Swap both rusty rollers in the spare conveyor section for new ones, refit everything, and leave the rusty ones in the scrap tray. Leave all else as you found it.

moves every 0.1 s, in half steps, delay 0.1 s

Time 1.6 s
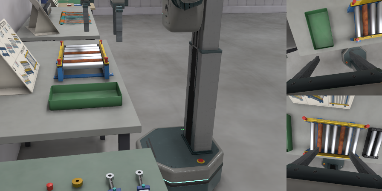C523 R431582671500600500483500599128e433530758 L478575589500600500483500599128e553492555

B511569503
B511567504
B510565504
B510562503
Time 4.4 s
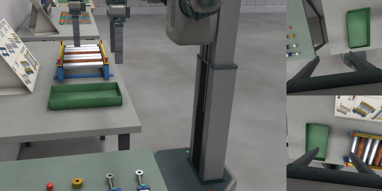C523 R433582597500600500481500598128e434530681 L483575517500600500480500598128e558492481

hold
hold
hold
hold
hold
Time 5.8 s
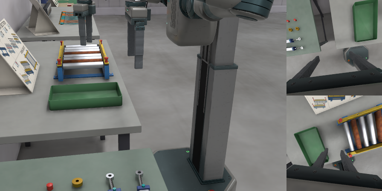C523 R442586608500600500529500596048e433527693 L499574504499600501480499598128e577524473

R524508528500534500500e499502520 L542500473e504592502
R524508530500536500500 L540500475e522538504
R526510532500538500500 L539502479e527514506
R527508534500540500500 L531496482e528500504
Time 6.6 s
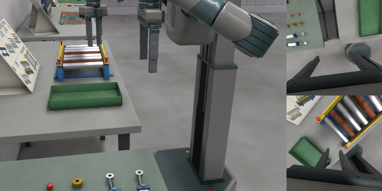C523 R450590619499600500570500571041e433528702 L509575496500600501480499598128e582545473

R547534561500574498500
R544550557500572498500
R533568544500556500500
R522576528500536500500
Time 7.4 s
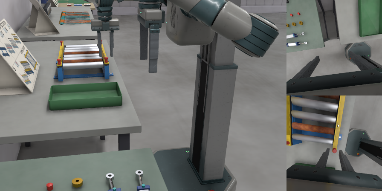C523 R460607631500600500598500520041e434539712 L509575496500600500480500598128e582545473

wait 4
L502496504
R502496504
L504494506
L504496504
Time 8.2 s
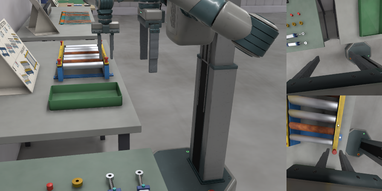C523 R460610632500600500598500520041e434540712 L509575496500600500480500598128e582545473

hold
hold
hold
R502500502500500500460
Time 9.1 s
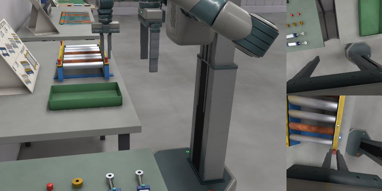C523 R460609632500600500598500520018e434540712 L509575496500600500480500598128e582545473

R502460502
R502466502
R502482504
hold
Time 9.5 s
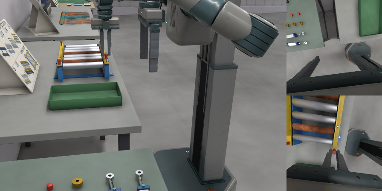C523 R460605632500600500598500520018e434537712 L509574496500600500480500598128e582545473

R500502502
R500502502
hold
hold
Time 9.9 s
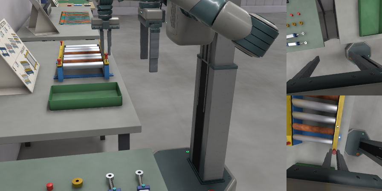C523 R460605632500600500598500520018e434537713 L509575496500600500480500598128e582545473

hold
hold
R502500502500500500510
R502500502500500500504
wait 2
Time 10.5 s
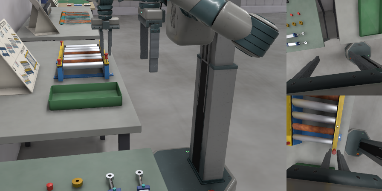C523 R460605632500600500598500520022e434537712 L509575496500600500480500598128e582545473

hold
hold
R502498502498500500519
hold
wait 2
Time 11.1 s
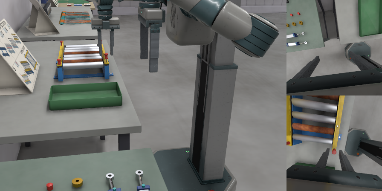C523 R460605632500600500598500519041e434537713 L509575496500600500480500598128e582545473

R497498518e503492514
R493500545
R486502579
R480504610
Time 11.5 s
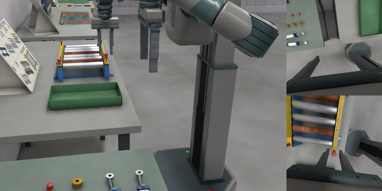C523 R459605637500600500598500520041e435537719 L509575496500600500480500598128e582545473

R476506630
R474506638
R474506640e567498647
R474506640
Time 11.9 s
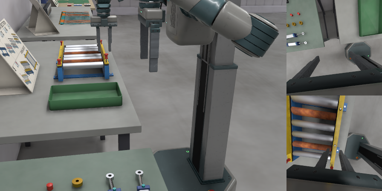C523 R455606657500600499598500520041e441538738 L509574496500600500480500598128e582545473

R474506640502500500500
R474504640
R475506642
R473506642e609498616
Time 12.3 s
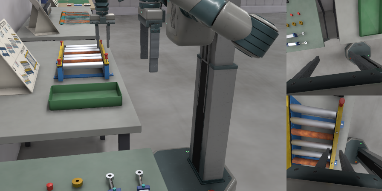C523 R450607683500600499598500520041e460538768 L509574496500600500480500598128e582545473

R472506640e610498602
R474506640e609492590
R474506636
R477506628
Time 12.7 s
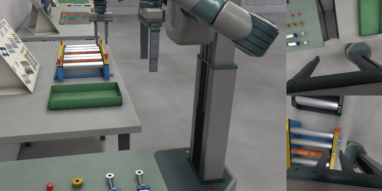C523 R446608704500600499598500520041e475538781 L509574496500600500480500598128e582545473

R480506610
R484506587
R488504559
R494502533
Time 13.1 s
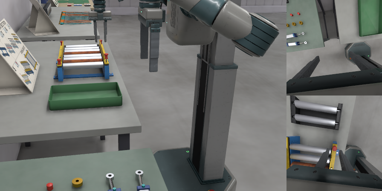C523 R442610723500600499598500520041e492538792 L509574496500600500480500598128e582545473

hold
hold
hold
hold
hold
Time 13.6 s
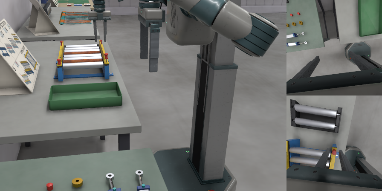C523 R442610724500600500598500520041e493538792 L509574496500600500480500598128e582545473

R502498500
R502498498
hold
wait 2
R502498502500500500460
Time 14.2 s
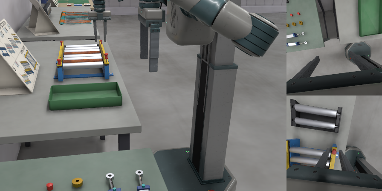C523 R442610724500600500598500520041e492538792 L509574496500600500480500598128e582545473

hold
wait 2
R502496502
R502478502
R502462502
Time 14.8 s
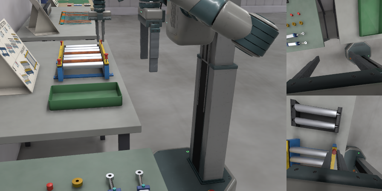C523 R442610724500600500598500520018e493538792 L509574496500600500480500598128e582545473

R502462500
R502474500
R502492500
hold
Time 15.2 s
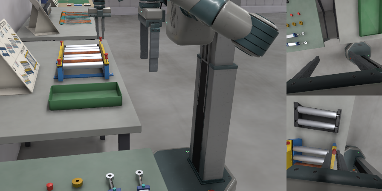C523 R442605724500600500598500520018e493537792 L509574496500600500480500598128e582545473

hold
L500498502
hold
hold
R502500502500500500510
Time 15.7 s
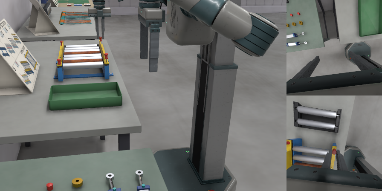C523 R442605724500600500598500520018e492537792 L509574496500600500480500598128e582544473

R502500502500500500504
hold
hold
R502498500
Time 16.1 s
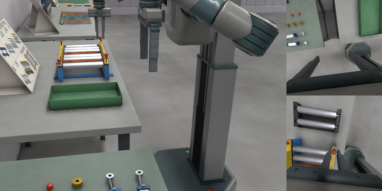C523 R442606724500600500598500520022e492537792 L509574496500600500480500598128e582544473

hold
hold
R502498500500500502519
hold
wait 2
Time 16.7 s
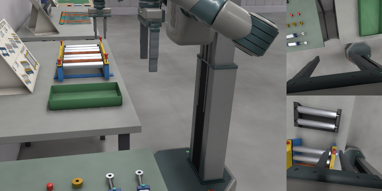C523 R442606724500600500598500520041e493537792 L509574496500600500480500598128e582544473

R503500488
R507502465
R515506435
R521508406
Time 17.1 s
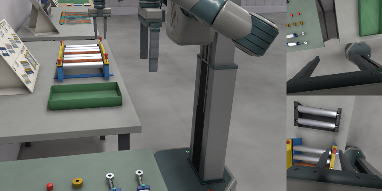C523 R442606722500600500598500519041e491537791 L509574496500600500480500598128e582544473

R526510386e407500443
R529510376
R529510374
R529510374
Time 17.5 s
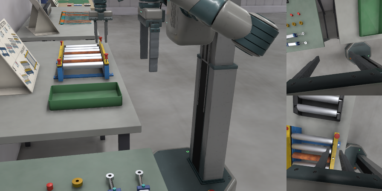C523 R446607704499600501598500520041e477537783 L509574496500600500480500598128e582544473

R529512374
R529512376e400506391
R526516390e417512404
R520524418e440514422
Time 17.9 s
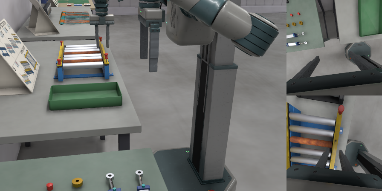C523 R450610680499600501598500520041e456539762 L509574496500600500480500598128e582545473

R514530451
R506532477
R504524494
hold
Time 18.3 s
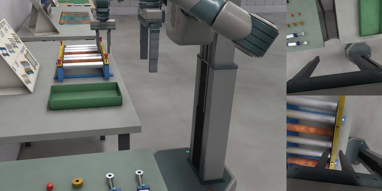C523 R452615671500600501598500520041e451543756 L509575496500600500480500598128e582545473

R502506502
hold
R502500502500498500460
hold
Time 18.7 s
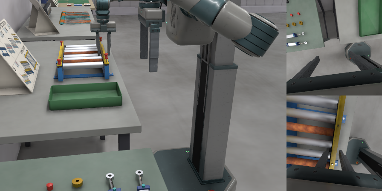C523 R453616671500600500598500520041e451543756 L509574496500600500480500598128e582545473

hold
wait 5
R500498504
R500498506
hold
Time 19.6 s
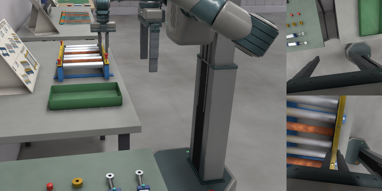C523 R452616671500600500598500520021e451543756 L509574496500600500480500598128e582545473

hold
R502486504
R502472504
R502460504500500500500
R502458504
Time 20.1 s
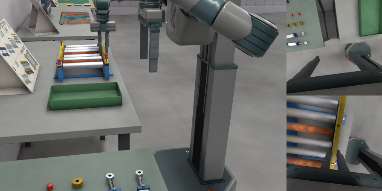C523 R452615671500600500598500520021e452542756 L509575496500600500480500598128e582545473

R502468504
hold
hold
R500494502
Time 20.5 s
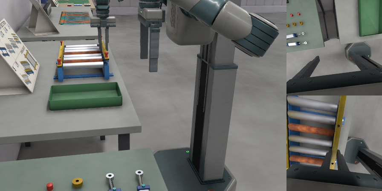C523 R453610672500600500598500520021e452540757 L509574496500600500480500598128e582545473

hold
hold
hold
hold
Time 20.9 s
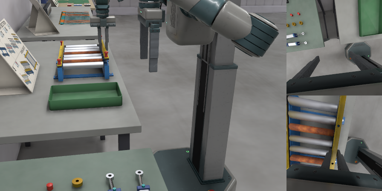C523 R452609672500600500598500520021e452539757 L509574496500600500480500598128e582545473

R505478490
R508462473
R517460435
R527476402e438486392
R533490375e429494361
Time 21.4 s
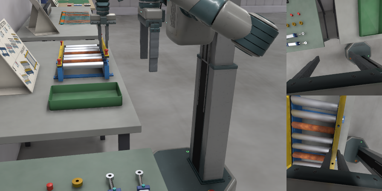C523 R453605668500600500598500520021e449537752 L509574496500600500480500598128e582545473

R534496367e435496348
R536498365e444498346
R536498367e456498347
R536498369e468500346
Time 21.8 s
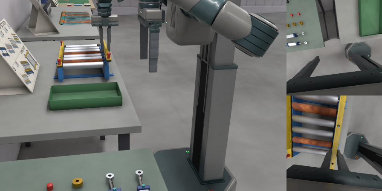C523 R459604646500600501598500520021e437536728 L509575496500600500480500598128e582544473

R536496369e477502349
R536496367e487502351
R536496367e497500350
R536496367e505500353
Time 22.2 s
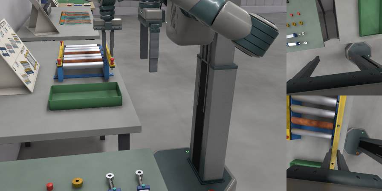C523 R464604623500600501598500520021e433536701 L509574496500600500480500598128e582544473

R534496367e513500357
R534496367e522502362
R534496367e528502366
R536496367e534502369
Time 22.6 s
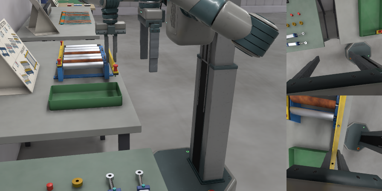C523 R470604600500600501598500520021e434536677 L509574496500600500480500598128e582544473

R534498369e541502373
R533512377e547510378
R528528390e546520394
R520556424e535538429
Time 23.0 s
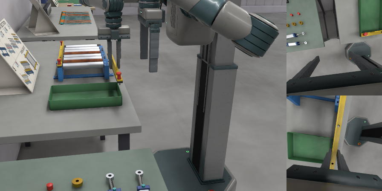C523 R476605577500600501598499520021e441537655 L509575496500600500480500598128e582544473

R509574459e521548462
R503576488e509550489
R498566502e504544500
R500548504e504528498
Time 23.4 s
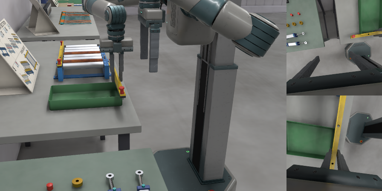C523 R478616567500600500598500520021e446544645 L509575496500600500480500598128e582544473

R500536504
R502520502
hold
hold
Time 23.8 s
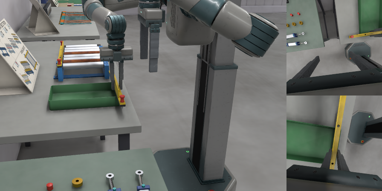C523 R478624567500600500598500520021e446548645 L509574496500600500480500598128e582544473

hold
R500502504500500500520
hold
hold
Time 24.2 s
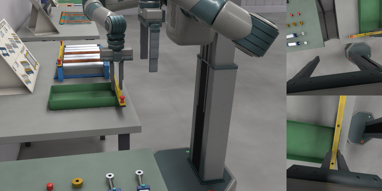C523 R478624567500600500598500520026e446548645 L509574496500600500480500598128e582544473

hold
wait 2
R502470502
R502442502
R498404506498498500500
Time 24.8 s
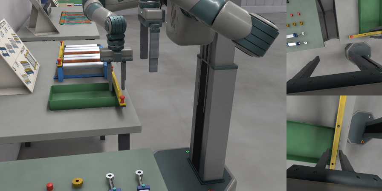C523 R478624567500600500598500520041e446548645 L509574496500600500480500598128e582544473

R495392516500494500500
R479410538500480500500
R466444561500466500500
R454478578500458500500
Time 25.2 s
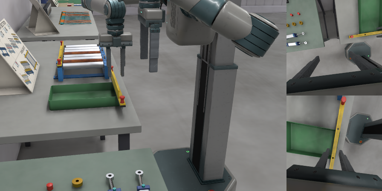C523 R477608569500600500597500524041e444538648 L509574496500600500480500598128e582544473

R450496586500454500500
R450504586502454500500
R452506586502452500500
R452504586502454500500
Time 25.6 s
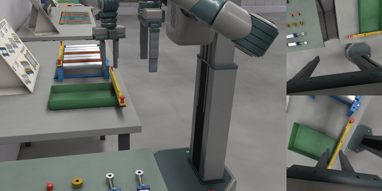C523 R469605582500600499588500548041e438536662 L509574496500600500480500598128e582544473

R450504586500454500500
R450504586500454500500
R450506586500452500500
R450506586502452500500
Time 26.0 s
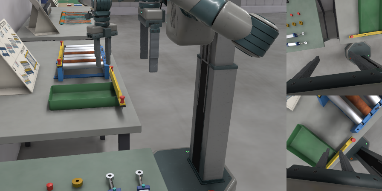C523 R460606596500600499571501570041e434537678 L509574496500600500480500598128e582544473

R450506586502454500500
R450504586502454500500
R450504586500454500500
R450504586500452500500
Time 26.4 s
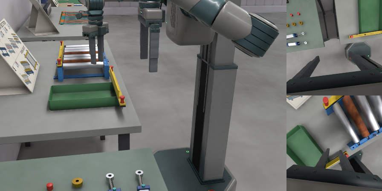C523 R451608611500600500549500587041e433538694 L509574496500600500480500598128e582544473

R450504586500454500500
R450504586502454502500
R450506586502454502500
R450506584502452502500
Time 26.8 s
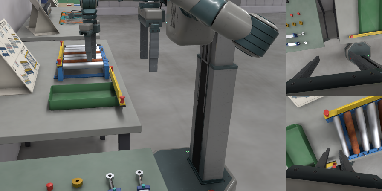C523 R443609625500600499524500597041e434538710 L509574496500600500480500598128e582545473

R450506584500452500500
R450508586500454500500
R454514584500456500500
R465532563500466500500
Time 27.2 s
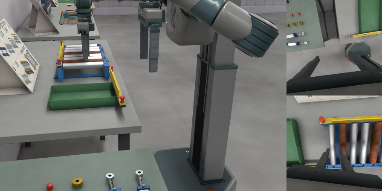C523 R434610639500600500496500600041e436539724 L509574496500600500480500598128e582545473

R479550540500478500500e510520527 L502498502
R491558517e505528510
R496552506e502526500
R500534504
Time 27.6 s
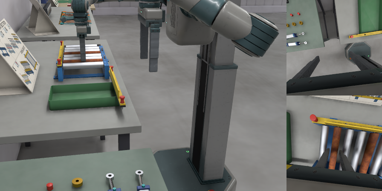C523 R429618647500600500480500598041e439543731 L509574496500600500480500598128e582545473

hold
R502502504500500502500
R502498502500500502460
hold
